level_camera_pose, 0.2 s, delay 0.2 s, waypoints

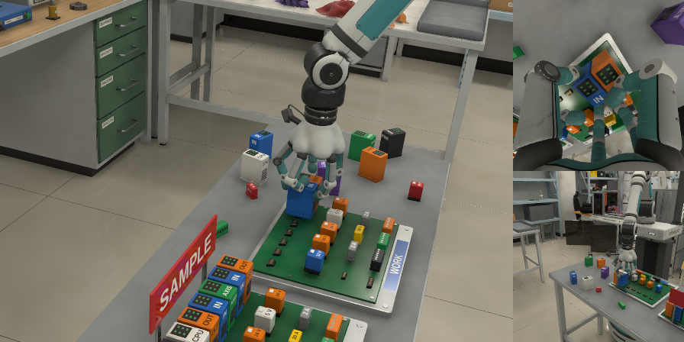R 156 614 1136, 1 100 3, 93 0 -36, 41, tips 0 -49 146, 26 -9 109, 11 15 147, -10 15 146, -25 -8 108. Base. Camera 685, 4 46 89, 100 -8 0
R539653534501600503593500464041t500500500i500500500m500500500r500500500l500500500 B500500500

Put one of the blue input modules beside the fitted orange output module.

R539652534501600503593500464027t500505499m499498500r501495498l500500501
